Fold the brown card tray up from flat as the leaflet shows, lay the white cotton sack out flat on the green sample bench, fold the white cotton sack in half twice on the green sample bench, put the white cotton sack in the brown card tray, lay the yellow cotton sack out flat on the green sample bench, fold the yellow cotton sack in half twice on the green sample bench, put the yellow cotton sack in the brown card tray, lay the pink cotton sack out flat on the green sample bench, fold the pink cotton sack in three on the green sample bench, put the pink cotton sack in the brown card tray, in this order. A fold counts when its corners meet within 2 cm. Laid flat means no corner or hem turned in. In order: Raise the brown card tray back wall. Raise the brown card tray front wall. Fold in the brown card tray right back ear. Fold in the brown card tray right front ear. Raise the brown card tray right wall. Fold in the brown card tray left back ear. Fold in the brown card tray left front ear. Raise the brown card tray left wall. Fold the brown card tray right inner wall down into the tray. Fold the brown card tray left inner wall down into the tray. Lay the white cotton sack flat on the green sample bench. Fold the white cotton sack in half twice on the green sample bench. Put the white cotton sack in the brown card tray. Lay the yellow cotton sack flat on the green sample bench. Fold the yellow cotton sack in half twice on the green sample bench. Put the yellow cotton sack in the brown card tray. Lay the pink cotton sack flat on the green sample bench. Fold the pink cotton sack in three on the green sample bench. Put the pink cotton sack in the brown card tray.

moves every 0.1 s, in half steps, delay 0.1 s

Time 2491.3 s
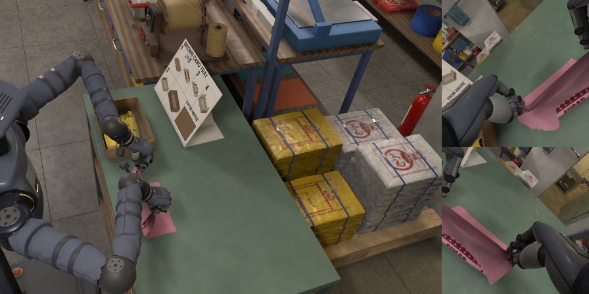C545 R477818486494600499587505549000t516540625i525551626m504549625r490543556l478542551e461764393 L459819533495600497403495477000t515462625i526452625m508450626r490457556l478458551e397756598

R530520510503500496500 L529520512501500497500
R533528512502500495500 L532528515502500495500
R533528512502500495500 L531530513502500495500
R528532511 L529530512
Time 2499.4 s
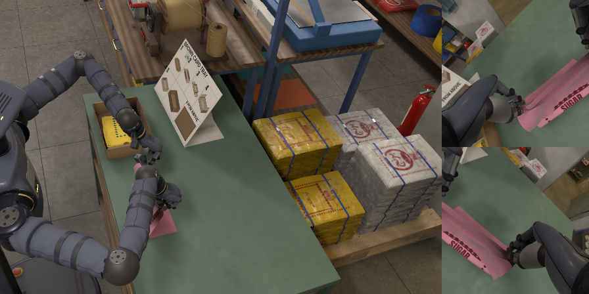C545 R482813487483598495586518548000t516540625i525551626m504549625r490543556l478542551e463761397 L464813535484598492404482477000t515462625i526452625m508450626r490457556l478458551e398755597

R464396487 L466396486e478448500
R461398486 L463398485e479450497
R455404482497500504500 L455406482497500504500e479454495
R438426475496498509500 L438426475496500509500e479462497
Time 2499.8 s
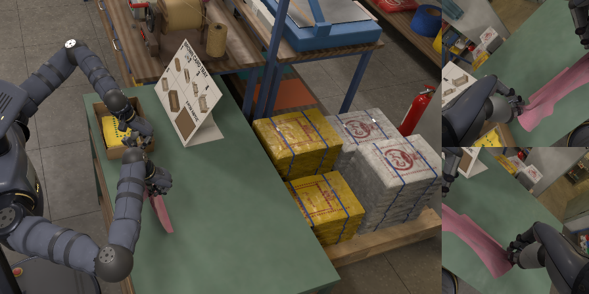C545 R474791484483598496586517548000t516540625i525551626m504549625r490543556l478542551e460751394 L456791532484598492404483478000t515462625i526452625m508450626r490457556l478458551e394743597

R421448468494498514500 L421448468494500514500e480468497
R410466465493500517500 L409468463494500519500
R404478461490500521500 L404480461493500522500
R401494461489500526500 L404494461490500525500
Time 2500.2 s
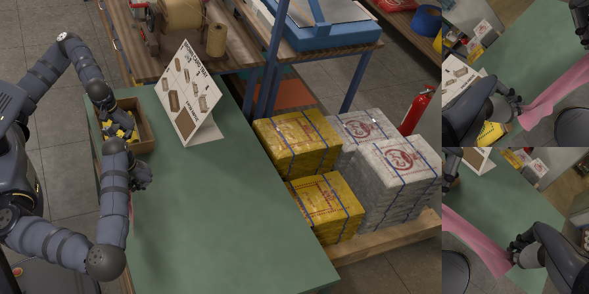C545 R456780477473596492584527547000t516540625i525551626m504549625r490543556l478542551e456744391 L438780524474596488407472478000t515462625i526452625m508450626r490457556l478458551e389736596

R405506463488500529500 L407506462488502529500
R425512471490500525500 L424512469490502525500e496498502
R446510478494500519500 L444510479494500519500
R469504489497500511500 L471504488497500511500
